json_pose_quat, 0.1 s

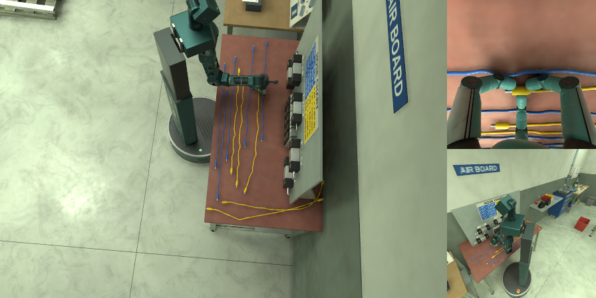R 392 -146 -2, 0 1 -100, -87 -50 0, 19, tips 0 -19 137, 15 9 136, -15 9 137. Base. Camera -346 -1001 2122, 15 26 -95, 90 -43 3
{"arm": {"position": [0.392, -0.146, -0.002], "rotation": [0.003, -0.866, 0.500, 0.001], "gripper": 0.019, "thumb": [0.000, -0.019, 0.137], "index": [0.015, 0.009, 0.136], "middle": [-0.015, 0.009, 0.137]}, "base": [0.000, 0.000, 0.000]}

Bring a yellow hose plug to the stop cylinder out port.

{"arm": {"position": [0.392, -0.146, -0.001], "rotation": [0.009, -0.866, 0.500, 0.002], "gripper": 0.004, "thumb": [0.000, -0.017, 0.135], "index": [0.011, 0.007, 0.134], "middle": [-0.011, 0.006, 0.135]}}
